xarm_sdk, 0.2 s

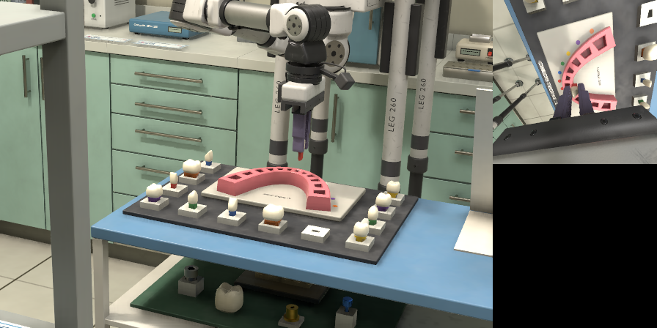R 688 155 107, 1 0 -100, 100 9 1, 14. Camera 2031 738 554, -84 -44 -32, -47 88 3
arm.set_servo_cartesian([687.9, 154.6, 107.1, 179.7, 0.0, 95.1])
arm.set_gripper_position(105)

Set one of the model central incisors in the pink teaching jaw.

arm.set_servo_cartesian([670.7, 144.1, 106.7, 179.6, 0.0, 86.1])
arm.set_gripper_position(67)
